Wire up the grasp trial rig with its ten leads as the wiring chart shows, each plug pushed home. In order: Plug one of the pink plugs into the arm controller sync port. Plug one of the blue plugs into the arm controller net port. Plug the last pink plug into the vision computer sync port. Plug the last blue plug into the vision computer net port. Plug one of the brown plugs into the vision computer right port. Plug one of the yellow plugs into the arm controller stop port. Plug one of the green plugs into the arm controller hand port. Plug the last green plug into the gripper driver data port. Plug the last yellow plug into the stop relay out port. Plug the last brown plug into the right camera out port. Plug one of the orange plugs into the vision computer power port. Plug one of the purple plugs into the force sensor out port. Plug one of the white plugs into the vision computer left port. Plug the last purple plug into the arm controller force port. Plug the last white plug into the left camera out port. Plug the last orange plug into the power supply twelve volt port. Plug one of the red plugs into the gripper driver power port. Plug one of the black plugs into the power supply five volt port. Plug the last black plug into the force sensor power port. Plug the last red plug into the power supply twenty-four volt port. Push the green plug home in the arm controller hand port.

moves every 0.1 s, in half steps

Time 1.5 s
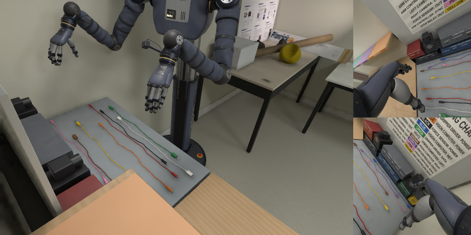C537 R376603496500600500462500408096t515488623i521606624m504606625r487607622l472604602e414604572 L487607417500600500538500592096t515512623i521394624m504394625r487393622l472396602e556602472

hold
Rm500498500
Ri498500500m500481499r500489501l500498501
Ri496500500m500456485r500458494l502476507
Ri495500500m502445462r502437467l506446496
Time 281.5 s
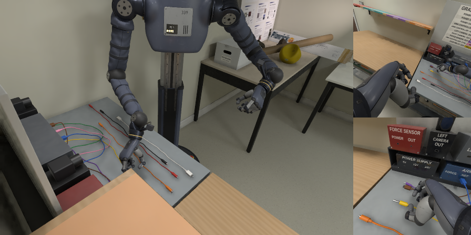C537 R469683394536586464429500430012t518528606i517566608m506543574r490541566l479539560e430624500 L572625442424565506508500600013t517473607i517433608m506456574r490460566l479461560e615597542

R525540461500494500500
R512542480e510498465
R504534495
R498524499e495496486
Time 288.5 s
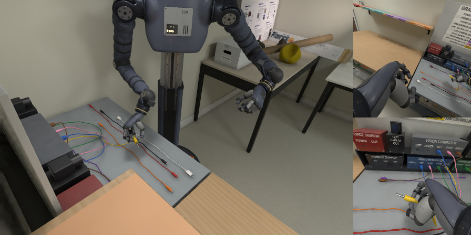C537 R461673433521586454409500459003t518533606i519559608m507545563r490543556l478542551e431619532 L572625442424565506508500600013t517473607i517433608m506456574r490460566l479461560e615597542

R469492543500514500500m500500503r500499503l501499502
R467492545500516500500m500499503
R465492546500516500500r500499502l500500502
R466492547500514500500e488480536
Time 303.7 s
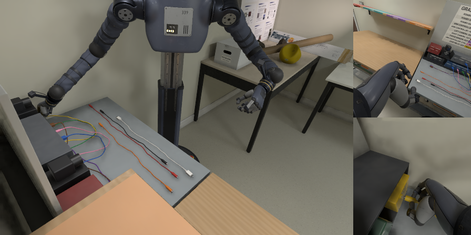C537 R326687481476590463429510570002t517534605i518558607m507545563r490543556l478542551e400603536 L573625442424565506508501600013t517473607i517433608m506456574r490460566l479461560e615597542

hold
R489496487
R489498487
R489498487
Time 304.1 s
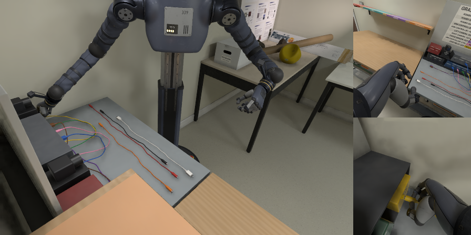C537 R326687480476590463429510570002t517534605i518558607m507545563r490543556l478542551e400603535 L573625442424565506508501600013t517473607i517433608m506456574r490460566l479461560e615597542

R489498487
hold
R492498490
R491496489
hold
R489496487
R487496486
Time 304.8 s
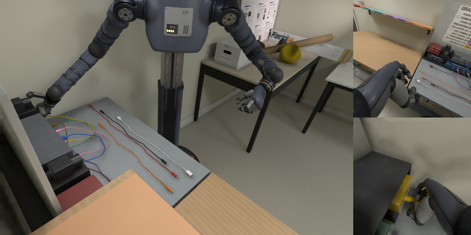C537 R325687479476590463429510570002t517534605i518558607m507545563r490543556l478542551e399604534 L573625442424565506508501600013t517473607i517433608m506456574r490460566l479461560e615597542

R487496486
hold
hold
R491496489
R495496495
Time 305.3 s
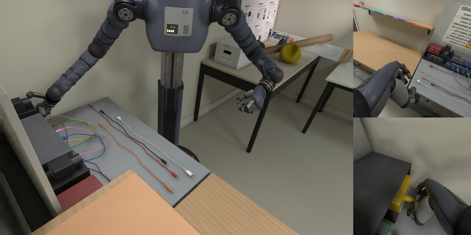C537 R325687479476590463429510570002t517534605i518558607m507545563r490543556l478542551e399604534 L573625442424565506508501600013t517473607i517433608m506456574r490460566l479461560e615597542

R499496498
R502498501
R504498501
R503498503
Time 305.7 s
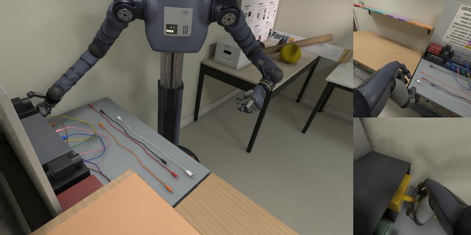C537 R326687480476590463429510569002t518534606i518558607m507545563r490543556l478542551e400603535 L572625442424565506508500600013t517473607i517433608m506456574r490460566l479461560e615597543

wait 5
R502498501t501506497i501493497
R500498500t499500500i500499500
Rt500498500i500501500
Rt500497501i500502499
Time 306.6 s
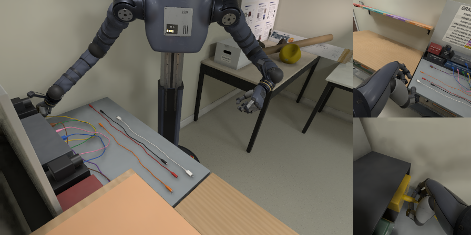C537 R326686480477590463429510569005t518533606i518560608m507545563r490543556l478542551e400603535 L572625442424565506508500600013t517473607i517433608m506456574r490460566l479461560e615597542

Rt501496501i500503499
Rt500494500i499506499m500499503r500499502l500499501
Rt499496500i499506500m500499506r500498504l500500503
Rt499499499r500499503l500499504
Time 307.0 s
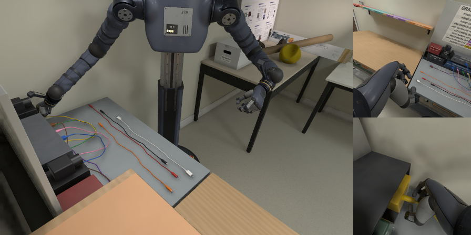C537 R325686480476590463429510570013t518527607i517566607m507544567r490541559l478541553e400603535 L572625442424565506508500600013t517473607i517433608m506456574r490460566l479461560e615597542

R502498501m500500506r500499507
R508488502m500500505r500499505l501497504
R515478506m500499505r500499505l501498503
R523468508499500502500l501499503e505484535
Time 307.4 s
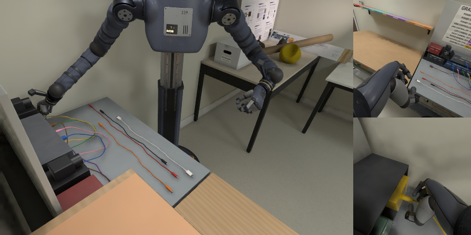C537 R328683481476590463429510570012t518528606i517567607m507544573r490540565l479539558e401603538 L572625442424565506508500600013t517473607i517433608m506456574r490460566l479461560e615597542

R533462507499498504500
R549460501500496506500l500500502
R562460494500496506500l500500501
R569462490500494508500e530498533
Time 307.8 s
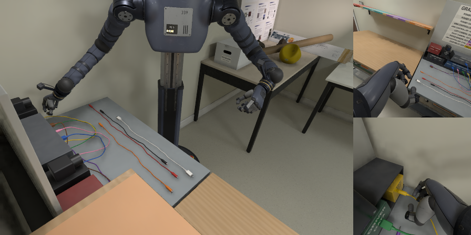C537 R339674480473589462427507568012t518528606i517567607m507543574r490540566l479539560e405600546 L572625442424565506508500600013t517473607i517433608m506456574r490460566l479461560e615597542

R572466487499494510500
R573468485500492508500e529500524
R573470485500490506500
R572474487500488506500
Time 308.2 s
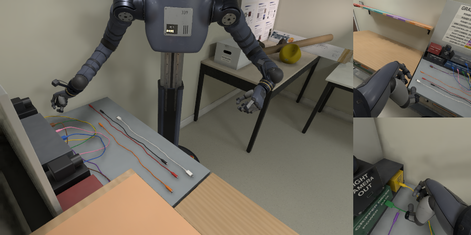C537 R355667477470587461422502563012t518528606i517567607m507543574r490540566l479539560e411600553 L572625442424565506508500600013t517473607i517433608m506456574r490460566l479461560e615597542

R574476487501486504500e522494525
R574478487499482502500
R573482485499482502500e517490521
R573482485500482500500
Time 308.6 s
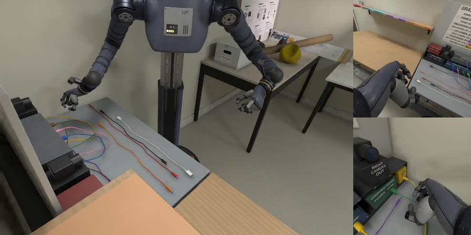C537 R371662474473586457415500552012t518528606i517567607m507543574r490540566l479539560e416599557 L572625442424565506508500600013t517473607i517433608m506456574r490460566l479461560e615597542

R571482484500480500500
R573482485500478500500e510488517
R574484481498476499500
R571488474498474499500
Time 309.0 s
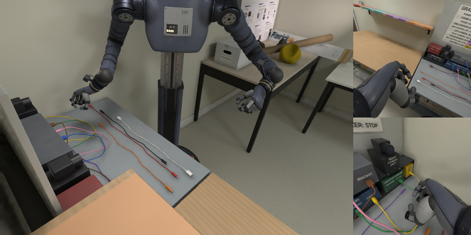C537 R388658470481586453407500537012t518528606i517567607m507543574r490540566l479539560e419597561 L572625442424565506508500600013t517473607i517433608m506456574r490460566l479461560e615597542

R571492468500472500500e498500499
R570496463500470500500
R567498460500468500500
R563498459500468500500e485508486
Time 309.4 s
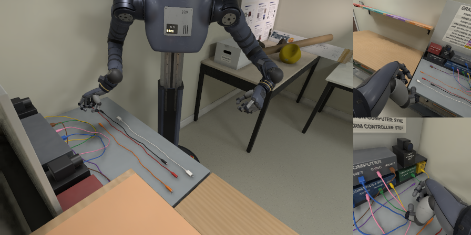C537 R403657462492586450401499515012t518528606i517567607m507543574r490540566l479539560e419598560 L572625442424565506508500600013t517473607i517433608m506456574r490460566l479461560e615597542

R561500459501468498500
R563502459501468498500
R565504460500468500500t500498500i500501500e488514476
R564504455498470499500
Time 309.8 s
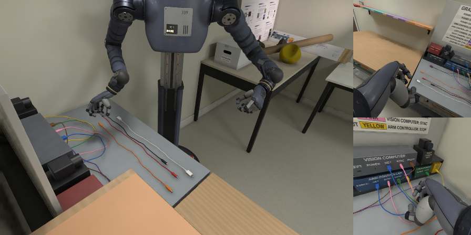C537 R418658453504587450400499491013t518527606i517567608m507543574r490540566l479539560e416601555 L572625442424565506508500600013t517473607i517433608m506456574r490460566l479461560e615597542

R561506452498472499500t499496500i499503500
R558510447500472500500e491528458
R555512444500472500500t499494501i499506500
R549514441501474498500
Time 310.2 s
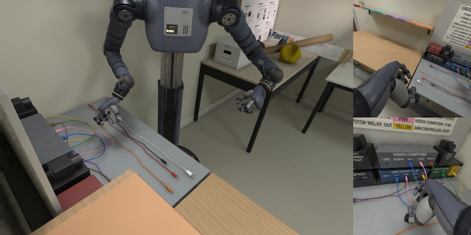C537 R431660442514586452404499471021t517522606i517572608m507543574r490540566l479539560e415607546 L572625442424565506508500600013t517473607i517433608m506456574r490460566l479461560e615597543

R547516440501476498500t499495500i499505500e494530445
R547520440500476500500t499496500i499504500
R547520440500476500500t499495501i499505501
R550518439500476500500t499495503i499505503
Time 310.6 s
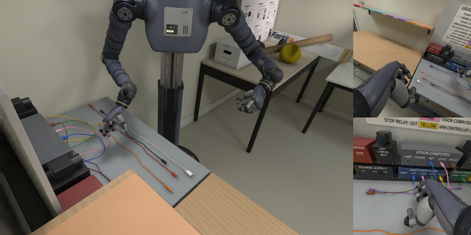C537 R442664428522587455411499454029t516516607i516578608m507543574r490540566l479539560e415613534 L572625442424565506508500600013t517473607i517433608m506456574r490460566l479461560e615598542

R550518439500478500500t499496504i499505505e502522438
R548518438500478500500t500495507i500504507
R544518437500478500500t500496506i500505507
R542518437498482499500t500493510i500507511
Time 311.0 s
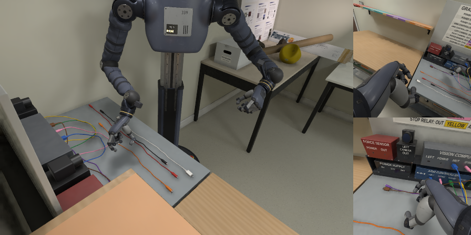C537 R453669415529587459420499440039t515510615i515585617m507543574r490540566l479539560e417618520 L572625442424565506508500600013t517473607i517433608m506456574r490460566l479461560e615597543

R538520436498484499500t500496507i500504506
R534520435499486502500t500491508i500506506e518512434
R533522432499490502500t500496505i500503503
R530522429497492503500t501490503i500511502
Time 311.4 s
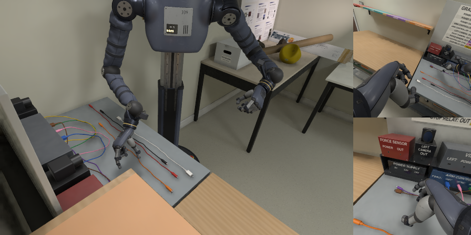C537 R461674400532587461426497433051t515502624i515592625m507543574r490540566l479539560e422621506 L572625442424565506508500600013t517473607i517433608m506456574r490460566l479461560e615597543

R529526431497492503500t502498501i500502501
R528532435498492501500t501490500i500508500e530504438
R524538442498494501500t499493499
R515542459t498491498i500509498
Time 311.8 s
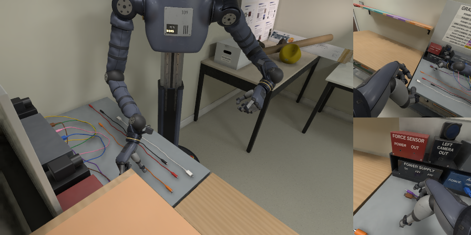C537 R466681386532586461429495429066t516492624i515602625m507543574r490540566l479539560e430623493 L572625442424565506508500600013t517473607i517433608m506456574r490460566l479461560e615597543

R509542475t499495499
R503534488
R501522496
R500510500500500500500
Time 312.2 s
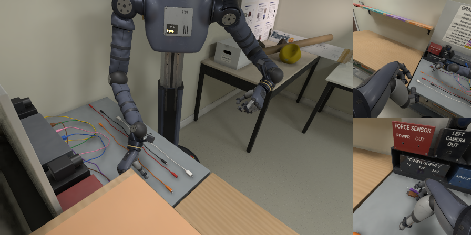C537 R467688384532586461429495429072t515488623i515606624m507543574r490540566l479539560e434623489 L572625442424565506508500600013t517473607i517433608m506456574r490460566l479461560e615597543

R500502500
hold
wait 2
R498502499
R498506499
